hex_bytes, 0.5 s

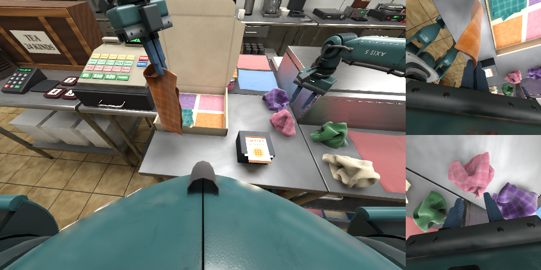R 401 362 455, 0 100 0, -63 0 77, 40. L -105 167 342, 19 97 -13, 63 -2 78, 3. Base. Head 0 52. Camera 496, 0 79 62, 100 0 0

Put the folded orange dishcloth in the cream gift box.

800800800800800800A318709A381482A87BAFBFFB800800800800800
